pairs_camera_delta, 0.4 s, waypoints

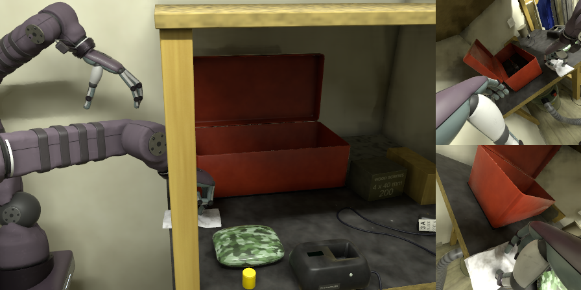R -62 166 856, 1 92 38, 77 -25 59, 21, tips 15 15 139, 16 65 139, 7 35 73, -9 33 64, -22 33 58. L -295 -113 992, 0 93 38, -99 6 -15, 114, tips 15 24 137, 21 -109 141, 4 -109 141, -13 -110 136, -28 -111 118. Camera 493, 0 -92 -38

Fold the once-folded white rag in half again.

R: position x=+0 y=-1 z=+0 rotation rx=+0.0 ry=-0.2 rz=-0.2 grip=-1 thumb thumb_x=+0 thumb_y=+0 thumb_z=+1 index index_x=+0 index_y=+0 index_z=+0 middle middle_x=+0 middle_y=+0 middle_z=+2 ring ring_x=+0 ring_y=+0 ring_z=+3 little little_x=+0 little_y=-1 little_z=+1 | L: position x=+0 y=+0 z=+0
